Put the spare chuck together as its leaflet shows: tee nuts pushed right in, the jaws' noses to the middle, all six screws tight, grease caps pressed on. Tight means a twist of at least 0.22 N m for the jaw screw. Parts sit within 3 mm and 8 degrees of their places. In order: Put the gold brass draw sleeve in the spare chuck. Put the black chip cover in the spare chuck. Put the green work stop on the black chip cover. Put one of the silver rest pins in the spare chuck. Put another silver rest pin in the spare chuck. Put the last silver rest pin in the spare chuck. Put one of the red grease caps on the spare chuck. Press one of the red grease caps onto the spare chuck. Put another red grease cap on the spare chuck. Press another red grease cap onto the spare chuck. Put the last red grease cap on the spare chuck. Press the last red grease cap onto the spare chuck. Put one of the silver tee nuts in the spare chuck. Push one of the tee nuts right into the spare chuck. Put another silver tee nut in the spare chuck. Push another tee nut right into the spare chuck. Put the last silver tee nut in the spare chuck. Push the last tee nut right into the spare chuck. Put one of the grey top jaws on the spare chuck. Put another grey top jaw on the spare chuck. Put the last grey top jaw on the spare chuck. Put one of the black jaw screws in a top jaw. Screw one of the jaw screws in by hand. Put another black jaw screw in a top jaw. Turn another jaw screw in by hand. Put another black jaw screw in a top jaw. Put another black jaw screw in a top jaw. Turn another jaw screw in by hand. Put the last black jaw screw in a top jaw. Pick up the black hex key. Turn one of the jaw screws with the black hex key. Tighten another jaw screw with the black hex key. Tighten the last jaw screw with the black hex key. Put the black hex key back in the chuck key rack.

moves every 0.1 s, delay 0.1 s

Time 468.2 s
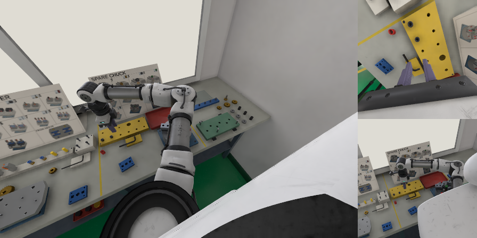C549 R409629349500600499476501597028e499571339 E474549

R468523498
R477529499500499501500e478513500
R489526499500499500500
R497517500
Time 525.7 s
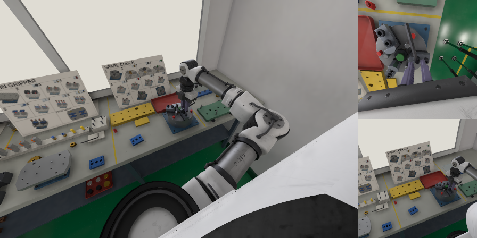C549 R509619377496600496569500427018e562570306 E474549

R500502500
hold
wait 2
R500500499500500500496
R499500499
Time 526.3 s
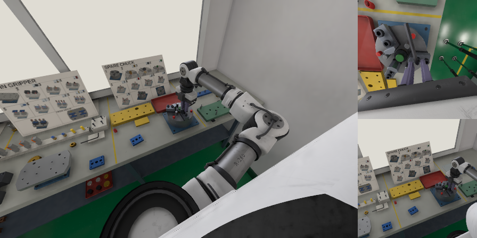C549 R509620377496600496569500427018e562570306 E474549

hold
R499500500500500500506
R500500500500500500486
hold
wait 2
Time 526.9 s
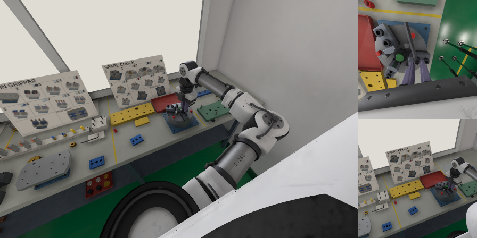C549 R508620377496600496569500427014e562570306 E474549

hold
hold
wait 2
R500500500501500499500
R500500500503500498500
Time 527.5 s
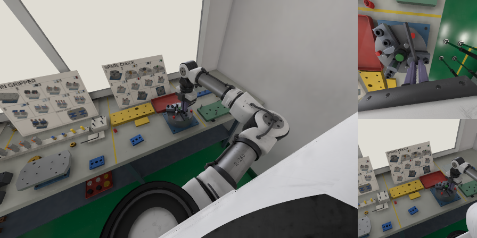C549 R508620377496600496569500427007e562570306 E474549

R500500500503500497500
R500500500503500497500
hold
hold
